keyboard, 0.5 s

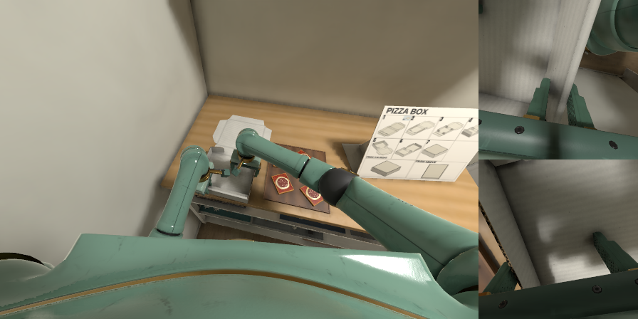R 24 619 345, -2 100 1, -97 -3 24, 95. L -127 596 258, 1 100 3, -25 3 -97, 24. Base. Camera 1512, 0 83 55, 100 0 0

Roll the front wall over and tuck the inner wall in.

R> x1 L> r3 w1 x1
